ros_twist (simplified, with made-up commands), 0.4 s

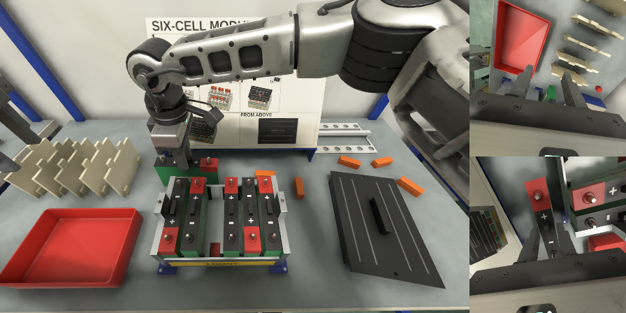R 399 116 105, 0 0 -100, -100 2 0, 30. L 320 342 217, 0 0 -100, 99 15 0, 50. Base. Head 0 49. Camera 118 0 432, 66 0 -75, 0 -100 0

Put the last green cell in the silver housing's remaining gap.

right_twist: {linear: {x: 0.000, y: 0.000, z: -0.002}, angular: {x: 0.00, y: 0.00, z: 0.00}}
right_gripper: {position: 0.000}
left_twist: {linear: {x: 0.000, y: 0.000, z: 0.000}, angular: {x: 0.00, y: 0.00, z: 0.00}}
left_gripper: {position: 0.050}
cmd_vel: {linear: {x: 0.000, y: 0.000}, angular: {z: 0.000}}
head: {pan: 0.00, tilt: 0.00}
